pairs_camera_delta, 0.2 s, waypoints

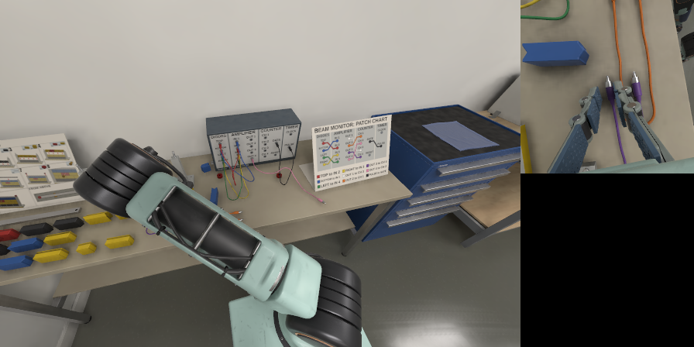R -266 158 791, 35 57 74, 30 68 -67, 22. Base. Head -14 46. Camera 706, 0 -70 -72

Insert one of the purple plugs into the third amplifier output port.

position x=+2 y=+4 z=+4 rotation rx=+0.1 ry=-0.2 rz=+0.0 | base forward=+0 left=+1 turn_left=+0.0 | head pan=+0.0 tilt=-0.9
